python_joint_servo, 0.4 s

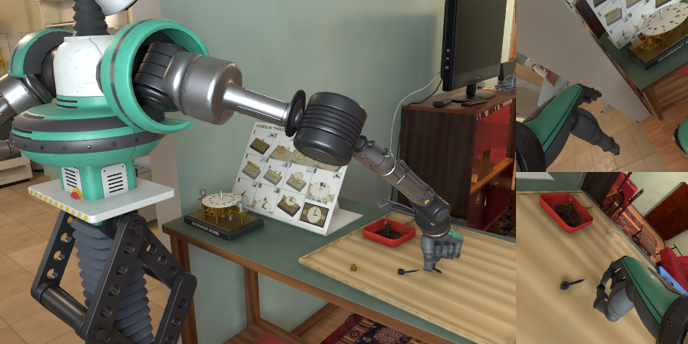R joints 53 68 -89 62 117 -18 -32, 487 -513 848, 0 0 -100, 100 10 0, 3, tips 18 33 106, 19 58 108, 6 45 64, -10 42 57, -22 41 52. L joints -57 20 37 139 45 -53 -8, 229 381 942, 0 1 -100, -100 0 0, 96, tips 15 12 123, 21 -106 124, 4 -106 125, -13 -107 122, -28 -104 102. Torso joints 396. Base. Camera -470 -890 1390, 69 66 -29, 68 -73 -5
right.servo_j([0.931, 1.178, -1.558, 1.089, 2.039, -0.321, -0.555])
right.gripper.move(0.003)
right.move_thumb(0.018, 0.033, 0.106)
right.move_index(0.019, 0.058, 0.108)
right.move_middle(0.006, 0.045, 0.064)
right.move_ring(-0.010, 0.042, 0.057)
right.move_little(-0.022, 0.041, 0.052)
left.servo_j([-0.992, 0.356, 0.643, 2.418, 0.791, -0.933, -0.136])
left.gripper.move(0.096)
left.move_thumb(0.015, 0.012, 0.123)
left.move_index(0.021, -0.106, 0.124)
left.move_middle(0.004, -0.106, 0.125)
left.move_ring(-0.013, -0.107, 0.122)
left.move_little(-0.028, -0.104, 0.102)
torso.move(0.396)
base.move(0.000, 0.000, 0.000)

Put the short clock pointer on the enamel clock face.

right.servo_j([1.130, 1.247, -1.803, 1.432, 1.245, -0.262, 0.335])
right.gripper.move(0.000)
right.move_thumb(0.018, 0.039, 0.104)
right.move_index(0.020, 0.051, 0.104)
right.move_ring(-0.010, 0.043, 0.056)
right.move_little(-0.022, 0.042, 0.052)
left.servo_j([-0.992, 0.356, 0.642, 2.418, 0.790, -0.934, -0.135])
